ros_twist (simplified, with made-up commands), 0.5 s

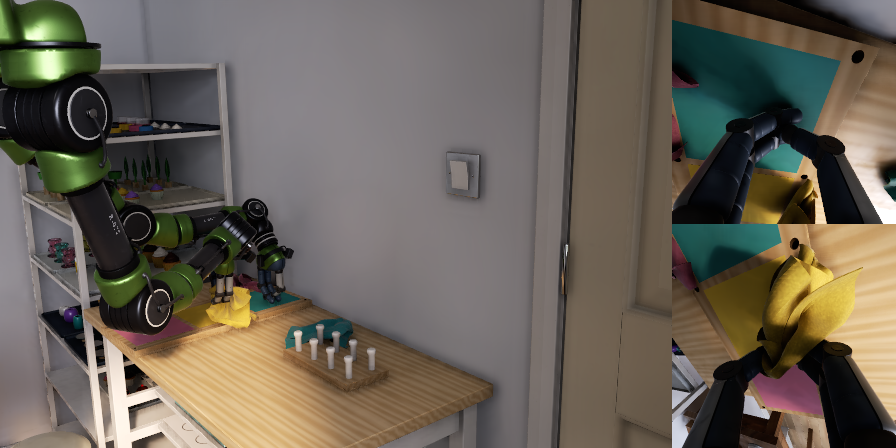R 506 141 859, 1 30 -95, -14 -94 -30, 0, tips 0 -9 147, 12 3 144, -12 3 146. L 686 178 804, 1 0 -100, 17 -99 0, 0, tips 0 -10 135, 12 10 138, -12 10 137. Base. Camera -204 -1303 1383, 59 78 -21, 80 -60 -3

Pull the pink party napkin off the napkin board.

right_twist: {linear: {x: 0.000, y: 0.000, z: 0.000}, angular: {x: 0.00, y: 0.00, z: 0.00}}
right_gripper: {position: 0.000}
right_thumb: {thumb_x: 0.000, thumb_y: 0.000, thumb_z: 0.000}
right_index: {index_x: 0.000, index_y: 0.000, index_z: 0.000}
right_middle: {middle_x: 0.000, middle_y: 0.000, middle_z: 0.000}
left_twist: {linear: {x: 0.000, y: 0.000, z: 0.000}, angular: {x: 0.00, y: 0.00, z: 0.00}}
left_gripper: {position: 0.000}
left_thumb: {thumb_x: 0.000, thumb_y: 0.000, thumb_z: 0.000}
left_index: {index_x: 0.000, index_y: 0.000, index_z: 0.000}
left_middle: {middle_x: 0.000, middle_y: 0.000, middle_z: 0.000}
cmd_vel: {linear: {x: 0.000, y: 0.000}, angular: {z: 0.000}}
